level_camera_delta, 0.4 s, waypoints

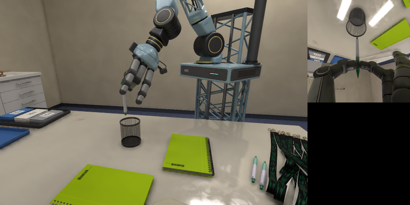R -106 128 590, -57 79 -22, 36 0 -93, 3, tips 0 -16 158, 30 103 173, 0 10 161, -30 103 172. Camera 361, 0 30 96, 100 2 0

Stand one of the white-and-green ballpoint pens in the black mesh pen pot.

R511543498500500500497t500503498i500503498m500496498r500502499
